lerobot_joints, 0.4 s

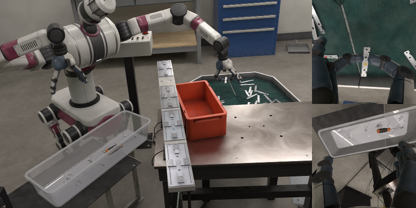R joints 170 68 82 132 121 102 156, 480 -280 448, 0 0 -100, 0 100 0, 126, tips 0 -75 145, 23 74 147, 0 74 147, -23 74 147. L joints 154 63 32 72 -71 -55 34, 686 600 180, 11 8 -99, -82 -56 -14, 7, tips 0 16 129, 23 -78 145, 0 -8 131, -23 -84 143. Torso joints 4. Camera 1711 -818 1045, -67 56 -50, 68 73 -8
{"right_j1.pos": 170.1, "right_j2.pos": 68.1, "right_j3.pos": 81.7, "right_j4.pos": 131.6, "right_j5.pos": 121.3, "right_j6.pos": 102.0, "right_j7.pos": 155.5, "right_grip.pos": 100, "right_thumb_x.pos": 0.0, "right_thumb_y.pos": -75.3, "right_thumb_z.pos": 145.1, "right_index_x.pos": 23.0, "right_index_y.pos": 73.7, "right_index_z.pos": 146.7, "right_middle_x.pos": 0.0, "right_middle_y.pos": 73.7, "right_middle_z.pos": 146.7, "right_ring_x.pos": -23.0, "right_ring_y.pos": 73.7, "right_ring_z.pos": 146.7, "left_j1.pos": 154.1, "left_j2.pos": 62.5, "left_j3.pos": 32.1, "left_j4.pos": 71.6, "left_j5.pos": -70.5, "left_j6.pos": -54.7, "left_j7.pos": 33.8, "left_grip.pos": 5, "left_thumb_x.pos": 0.0, "left_thumb_y.pos": 16.2, "left_thumb_z.pos": 128.8, "left_index_x.pos": 23.0, "left_index_y.pos": -78.1, "left_index_z.pos": 145.3, "left_middle_x.pos": 0.0, "left_middle_y.pos": -8.2, "left_middle_z.pos": 130.6, "left_ring_x.pos": -23.0, "left_ring_y.pos": -83.9, "left_ring_z.pos": 143.2, "t1.pos": 4.3}

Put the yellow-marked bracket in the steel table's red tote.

{"right_j1.pos": 169.8, "right_j2.pos": 68.1, "right_j3.pos": 81.6, "right_j4.pos": 131.6, "right_j5.pos": 121.2, "right_j6.pos": 101.9, "right_j7.pos": 155.5, "right_grip.pos": 100, "right_thumb_x.pos": 0.0, "right_thumb_y.pos": -75.3, "right_thumb_z.pos": 145.1, "right_index_x.pos": 23.0, "right_index_y.pos": 73.6, "right_index_z.pos": 146.8, "right_middle_x.pos": 0.0, "right_middle_y.pos": 73.6, "right_middle_z.pos": 146.8, "right_ring_x.pos": -23.0, "right_ring_y.pos": 73.6, "right_ring_z.pos": 146.8, "left_j1.pos": 161.0, "left_j2.pos": 60.4, "left_j3.pos": 34.7, "left_j4.pos": 76.0, "left_j5.pos": -70.0, "left_j6.pos": -63.3, "left_j7.pos": 32.1, "left_grip.pos": 0, "left_thumb_x.pos": 0.0, "left_thumb_y.pos": 10.0, "left_thumb_z.pos": 125.5, "left_index_x.pos": 23.0, "left_index_y.pos": -78.4, "left_index_z.pos": 144.9, "left_middle_x.pos": 0.0, "left_middle_y.pos": 0.2, "left_middle_z.pos": 124.5, "left_ring_x.pos": -23.0, "left_ring_y.pos": -88.6, "left_ring_z.pos": 139.9, "t1.pos": 5.3}
